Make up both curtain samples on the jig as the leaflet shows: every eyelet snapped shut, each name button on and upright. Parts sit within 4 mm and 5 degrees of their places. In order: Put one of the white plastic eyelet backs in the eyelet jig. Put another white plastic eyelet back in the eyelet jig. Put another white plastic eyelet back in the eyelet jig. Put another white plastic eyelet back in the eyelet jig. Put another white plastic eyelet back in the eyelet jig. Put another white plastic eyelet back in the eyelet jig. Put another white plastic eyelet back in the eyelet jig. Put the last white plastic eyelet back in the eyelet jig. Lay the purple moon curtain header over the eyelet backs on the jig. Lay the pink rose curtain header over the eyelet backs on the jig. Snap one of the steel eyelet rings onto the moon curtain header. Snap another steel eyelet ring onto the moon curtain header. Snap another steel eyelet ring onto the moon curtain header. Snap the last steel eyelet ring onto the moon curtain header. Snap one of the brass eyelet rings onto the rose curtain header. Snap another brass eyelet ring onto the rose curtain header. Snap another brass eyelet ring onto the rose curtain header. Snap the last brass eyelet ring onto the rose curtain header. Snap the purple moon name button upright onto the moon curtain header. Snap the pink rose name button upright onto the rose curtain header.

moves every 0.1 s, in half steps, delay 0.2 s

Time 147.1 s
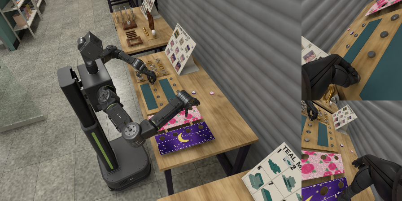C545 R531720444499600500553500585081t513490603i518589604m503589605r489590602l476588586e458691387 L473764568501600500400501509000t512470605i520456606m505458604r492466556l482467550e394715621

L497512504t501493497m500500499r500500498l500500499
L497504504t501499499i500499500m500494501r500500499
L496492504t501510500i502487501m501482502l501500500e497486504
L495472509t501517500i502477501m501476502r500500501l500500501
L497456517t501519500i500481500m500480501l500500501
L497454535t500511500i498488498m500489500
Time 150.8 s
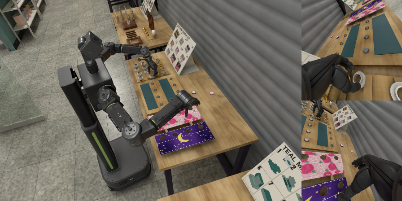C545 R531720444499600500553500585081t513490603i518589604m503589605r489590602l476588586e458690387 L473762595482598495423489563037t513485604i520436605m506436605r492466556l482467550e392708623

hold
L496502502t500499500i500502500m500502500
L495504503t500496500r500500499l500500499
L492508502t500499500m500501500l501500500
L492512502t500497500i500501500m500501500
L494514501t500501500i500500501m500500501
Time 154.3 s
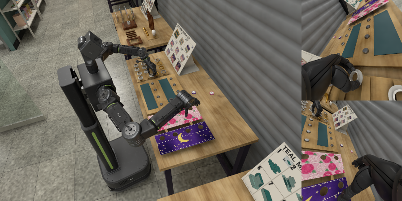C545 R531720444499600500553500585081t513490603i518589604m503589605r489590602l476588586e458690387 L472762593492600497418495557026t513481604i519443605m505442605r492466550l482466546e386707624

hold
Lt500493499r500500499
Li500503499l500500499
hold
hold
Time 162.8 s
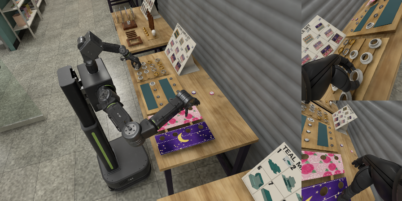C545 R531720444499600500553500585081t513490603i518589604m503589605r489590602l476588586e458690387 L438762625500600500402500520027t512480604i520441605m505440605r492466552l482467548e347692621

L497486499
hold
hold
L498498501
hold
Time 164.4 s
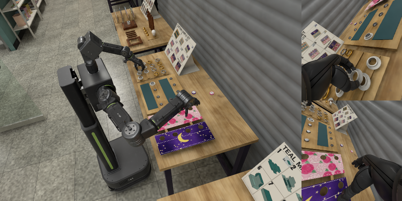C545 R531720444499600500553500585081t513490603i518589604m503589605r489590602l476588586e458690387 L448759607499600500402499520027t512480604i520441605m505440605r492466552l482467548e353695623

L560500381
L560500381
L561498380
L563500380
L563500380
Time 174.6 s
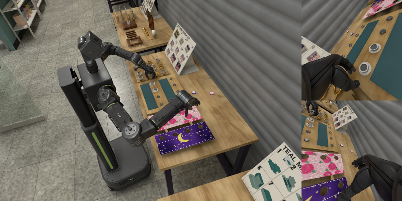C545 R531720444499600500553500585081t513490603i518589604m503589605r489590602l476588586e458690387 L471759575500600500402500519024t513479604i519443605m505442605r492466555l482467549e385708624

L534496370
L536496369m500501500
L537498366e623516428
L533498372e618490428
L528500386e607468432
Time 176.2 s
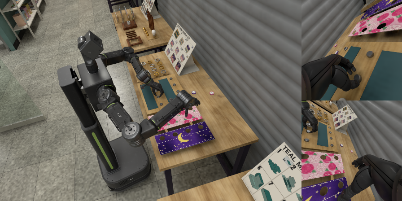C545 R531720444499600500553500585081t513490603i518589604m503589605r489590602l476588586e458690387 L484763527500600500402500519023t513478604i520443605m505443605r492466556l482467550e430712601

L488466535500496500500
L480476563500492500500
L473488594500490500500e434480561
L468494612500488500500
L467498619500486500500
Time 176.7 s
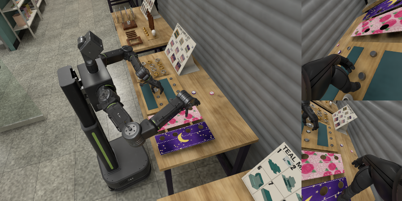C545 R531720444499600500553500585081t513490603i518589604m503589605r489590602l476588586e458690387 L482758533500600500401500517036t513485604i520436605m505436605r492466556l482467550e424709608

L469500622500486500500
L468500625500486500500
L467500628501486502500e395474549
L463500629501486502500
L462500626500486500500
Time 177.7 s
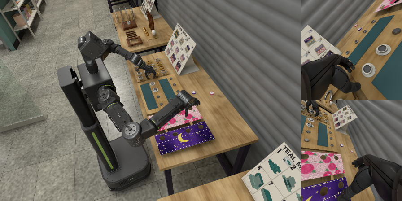C545 R531720444499600500553500585081t513490603i518589604m503589605r489590602l476588586e458690387 L470758581500600499400500498037t513485604i520436605m505436605r492466556l482467550e386702625

L473508594502488499500
L480520563
L486530536
L494530514501498502500
L498526505
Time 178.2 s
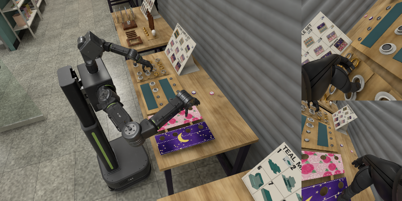C545 R531720444499600500553500585081t513490603i518589604m503589605r489590602l476588586e458690387 L464759602500600499400500490037t513485604i520436605m505436605r492466556l482467550e371699626

L500520500
L500516500
L498510501
L498508501
hold
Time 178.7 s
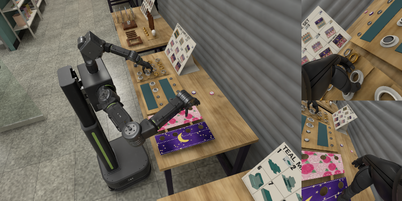C545 R531720444499600500553500585081t513490603i518589604m503589605r489590602l476588586e458690387 L464764604500600500401499489037t513485604i520436605m505436605r492466556l482467550e372701626

hold
hold
hold
L499498498505500502500t500495500i500505500m500505500
L499498498511500504500
L499498498511500504500t500495500i500505500m500505500
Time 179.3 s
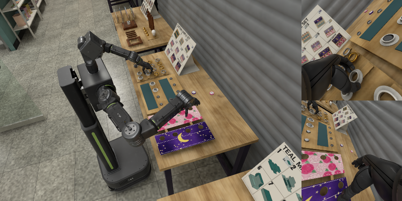C545 R531720444499600500553500585081t513490603i518589604m503589605r489590602l476588586e458690387 L464765604500600500401500489037t513485604i520436605m505436605r492466556l482467550e372701626

Lt500498500i499501500m500501500
Lt500496499m500502499r500500498l501500498
hold
Lr500500497l500500498
Ll500500498
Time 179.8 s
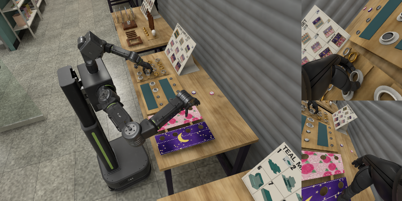C545 R531720444499600500553500585081t513490603i518589604m503589605r489590602l476588586e458690387 L464765604498600505401498489031t513482605i519440605m505438606r492466555l482467549e373702626

Lr500499498
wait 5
L498498501
L498496501
hold
hold
hold
L499498498501500497500
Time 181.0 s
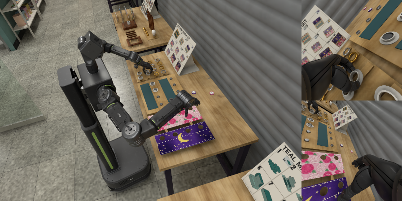C545 R531720444499600500553500585081t513490603i518589604m503589605r489590602l476588586e458690387 L464765604498600505401498489031t513482604i519440605m505438606r492465552l482467547e373701626

L499498498500500496500t500498500r500500501
Lt500501500i500498500m500501499r500500502l500500501
L497500499501500497500t500502500i501497500m500500499l500500502
Lm500499500r500500502l500500502
Li500499500
Ll500500501
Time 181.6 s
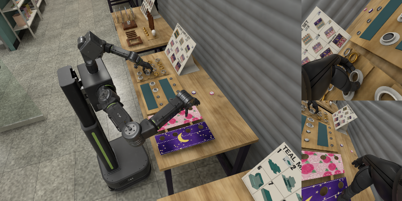C545 R531720444499600500553500585081t513490603i518589604m503589605r489590602l476588586e458690387 L464765604500600505401500489033t513483604i520439605m505438605r492465553l482467548e373702626

Lr500501501
Lt500495500i500505500m500505500
hold
Li500505500m500505500
Li500501500m500502500
Lt500497499i500501499m500501499r500500498l500500499
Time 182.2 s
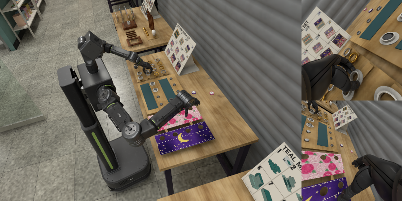C545 R531720444499600500553500585081t513490603i518589604m503589605r489590602l476588586e458690387 L464765604500600505401500489027t513481604i520442605m505441606r492466555l482467550e373702626

Lt500495499i500502499m500502499l500500498
Lm500503499r500500498
Li500502500r500499498
Ll500499499
hold
hold
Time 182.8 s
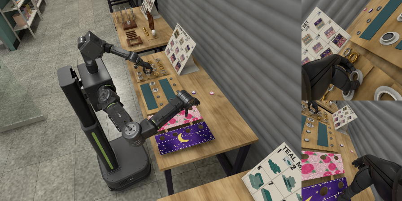C545 R531720444499600500553500585081t513490603i518589604m503589605r489590602l476588586e458690387 L464765604500600506401500489025t513480604i520443605m505442605r492466552l482467548e373702626

L497504499
L497506499e505496502
L497508499
L497504499
L498500501
L498494501497500499500
L498490501494500496500
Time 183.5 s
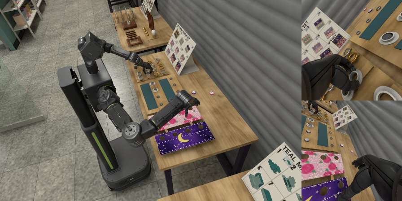C545 R531720444499600500553500585081t513490603i518589604m503589605r489590602l476588586e458691387 L464765603500600506401501489025t512480604i520443605m505442605r492465552l482466547e373701626

L496484500488500495500
L496480500
L498476501
L498476501497500499500
L498478501
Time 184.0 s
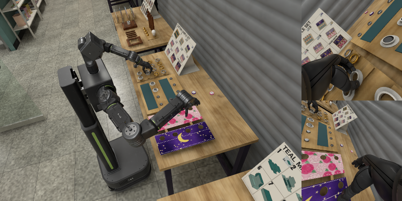C545 R531720444499600500553500585081t513490603i518589604m503589605r489590602l476588586e458691387 L464763603502600501401502489025t512480604i520443605m505442605r492465552l482466547e371700626

L498482501
L498486501
hold
hold
hold
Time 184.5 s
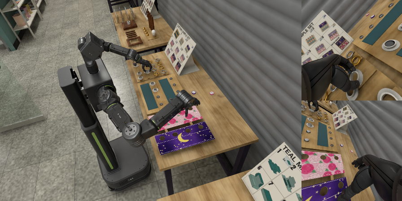C545 R531720444499600500553500585081t513490603i518589604m503589605r489590602l476588586e458691387 L464759603502600500401502489025t512480604i520443605m505442605r492465552l482466547e370699626

L497498499
Lt502496500
hold
L503500492500502500500
L511500477500504500500t499497500i500502500m500502500
L522502454500508500500t498501500i500499500m500499500r500500502l500500501
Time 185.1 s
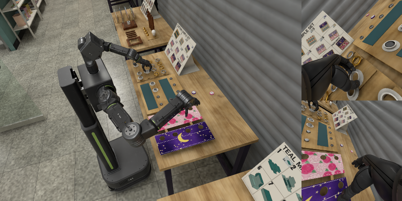C545 R531720444499600500553500585081t513490603i518589604m503589605r489590602l476588586e458691387 L464759603502600500401502489021t514477604i520444605m505444605r492465552l482466547e370699626

L534502430500512500500
L544504409500516500500l500500501
L554502393499518498500t500501500r500501502l501501502
L558500382499520498500
L560498377499522498500l500500501e614516477
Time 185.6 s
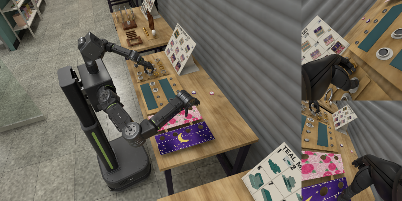C545 R531720444499600500553500585081t513490603i518589604m503589605r489590602l476588586e458691387 L470760592502600500400502497022t512478604i520443605m505443605r492466554l482466548e382702626

L561500374500522500500l500500501
L561500374500522500500
L555500372500520500500
L545498366499518498500e611518445
L528496362499514498500
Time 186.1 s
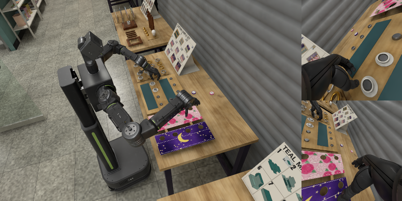C545 R531720444499600500553500585081t513490603i518589604m503589605r489590602l476588586e458690387 L481760569502600500401502510022t512478604i520443605m505443605r492466555l482467550e401705621

L508496358
L489498365
L479498381499502498500e569520441
L476502407
L479510435
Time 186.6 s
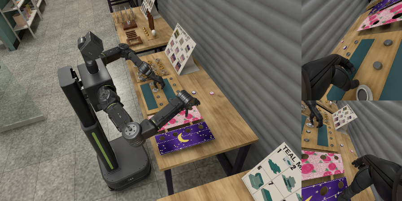C545 R531720444499600500553500585081t513490603i518589604m503589605r489590602l476588586e458690387 L487760541502600500402502519022t512478604i520443605m505443605r492466555l482467550e422709609

L486516462
L491516482
L495512494
hold
hold
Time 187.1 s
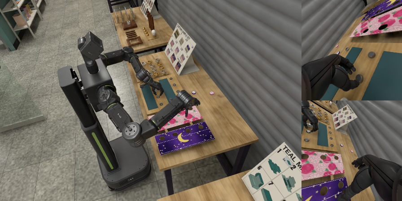C545 R531720444499600500553500585081t513490603i518589604m503589605r489590602l476588586e458690387 L484762528502600499402502519022t512478604i520443605m505443605r492466555l482467550e429713602

hold
hold
L498482501
L496468506
L491458531
L482462563
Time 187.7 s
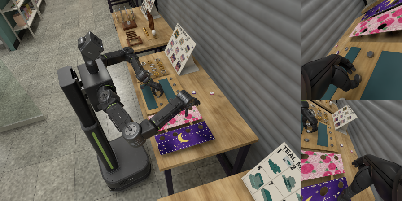C545 R531720444499600500553500585081t513490603i518589604m503589605r489590602l476588586e458690387 L484762528502600499402502519022t512478604i520443605m505443605r492466555l482467550e429713602

L475474595e430468566
L472488614
L471494626501500502500
L470496629
L469498631
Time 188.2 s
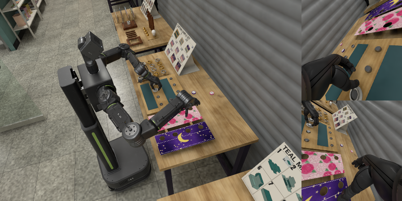C545 R531720444499600500553500585081t513490603i518589604m503589605r489590602l476588586e458690387 L481756540502600499402503519022t512478604i520443605m505443605r492466555l482467550e420708611

L470500633501500502500e390470548
L469500636
L469498636
L466498635499500503500
L468500634
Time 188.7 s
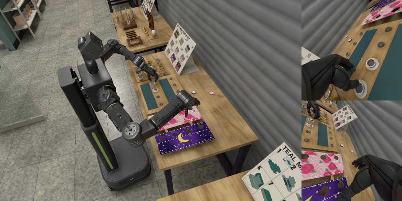C545 R531720444499600500553500585081t513490603i518589604m503589605r489590602l476588586e458691387 L475756567501600500402501520022t512478604i520443605m505443605r492466555l482467550e397702623

L471500621
L475500608
L479498584
L484498562
L489498537
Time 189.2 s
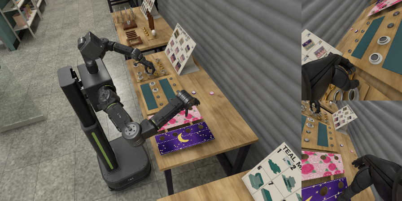C545 R531720444499600500553500585081t513490603i518589604m503589605r489590602l476588586e458691387 L469756592500600499402500520022t512478604i520443605m505443605r492466555l482467550e378699626

hold
hold
hold
hold
Lt500501501i500499501m500501500
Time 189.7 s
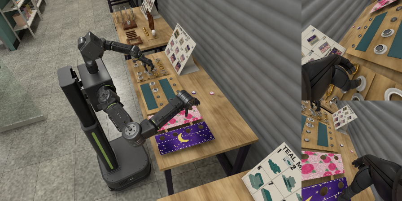C545 R531720444499600500553500585081t513490603i518589604m503589605r489590602l476588586e458691387 L468756601500600499402500520022t512478604i520443605m505443605r492466555l482467550e374698626

Lt500508501i499491502m500507497
Lt500515502i497480502m499515482
Lt500525500i494475499m500519466
Lt500524498i496479497m501511466
Li496488497m501503479
Lt501508498m500500491
Lt500504499
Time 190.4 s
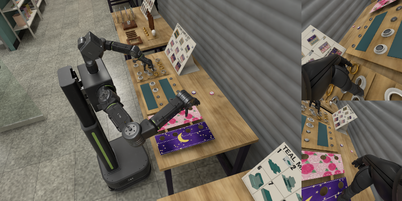C545 R531720444499600500553500585081t513490603i518589604m503589605r489590602l476588586e458691387 L468756601500600499402500520050t512502605i515416606m505463572r492466555l482467550e374698626

hold
L498500501501498502500t500497501i500503501
L498502501501494502500t500492501i500508499
L501504502500490504500t500489497i500512493
L502506504500484509500t500488491i500512488
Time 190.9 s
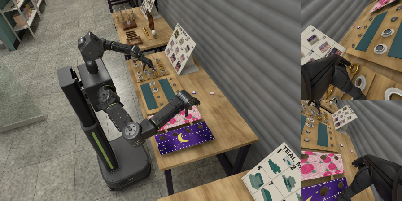C545 R531720444499600500553500585081t513490603i518589604m503589605r489590602l476588586e458691387 L468756601500600499402500519058t513509604i513414605m505463563r492466555l482467550e374698626

L505508506501480511500t500489487i500510488e525494501
Re500494500 L505508506500474513500t500490490i499503494
L505510506501470515500t500496494i500503497e531496500
Re500494500 L505510506501468515500t500497497i500503499
L505512506501468515500t500499499m500500499l500500499e532508497
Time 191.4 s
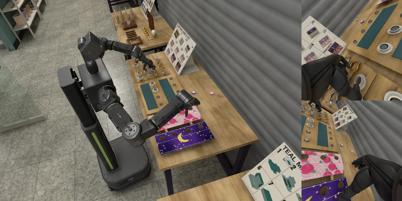C545 R531720444499600500553500585081t513490603i518589604m503589605r489590602l476588586e458691387 L468757602493600499400493506030t513490592i513431592m505463563r492466555l482467550e377698626

L504510509501468515500t500498500i500502500m500500498r500500499l500500498
L504512507501468515500t500499500m501500500r500499500l500501500
L504510507501470515500m500500501l500500501
L503510505502476513500m500500501r500500501
L500508504500482509500i500499500
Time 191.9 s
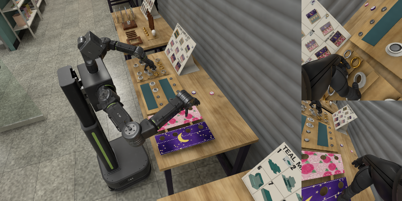C545 R531720444499600500553500585081t513490603i518589604m503589605r489590602l476588586e458690387 L469760603482598496403482484026t513487591i513434591m505463562r492466555l482468550e383698626

L499506503501486506500
L499502503
hold
hold
hold
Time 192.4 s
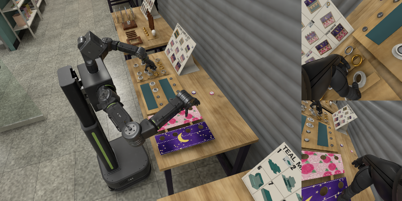C545 R531720444499600500553500585081t513490603i518589604m503589605r489590602l476588586e458690387 L470761604477597494407477473027t513487590i513434591m505463563r492466556l482467550e387699625

L498490501
L498482501
L498476501
L497478499
L497484499
hold
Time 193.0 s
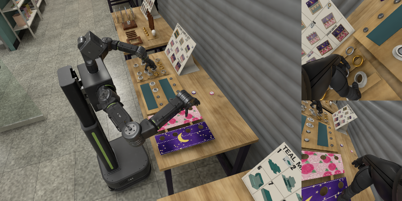C545 R531720444499600500553500585081t513490603i518589604m503589605r489590602l476588586e458690387 L470759604477597494407477473027t513487590i513434591m505463563r492466556l482467550e387698625

hold
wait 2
Lt500501501i500499502
Lt501504507i500495508m500499508
Lt501511512i503486512m499489528
Lt500518511i505480509m499464539
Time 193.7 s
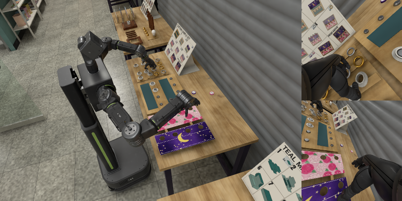C545 R531720444499600500553500585081t513490603i518589604m503589605r489590602l476588586e458690387 L470758604477597494407477473027t513487591i513433592m505463563r492466556l482467550e387698625

Lt497518505i505484503m500452531
Lt500511501i504492500m501459513
Lt500505500i502500501m501480502
Lm501493499
Li501501501
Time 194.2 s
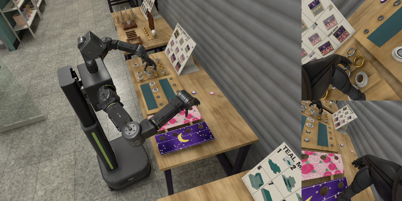C545 R531720444499600500553500585081t513490603i518589604m503589605r489590602l476588586e458690387 L470758604477597494407477473081t512509603i518410603m505418606r492466556l482467550e387698625

Lt500492501i501506501m500503500
L500500500t500486501i500511501m500509500
L500502500t500486501i500510500m500512500
L500504500499500498500t500488500i500507499m500512500
Lt500488500i500507499m500512500
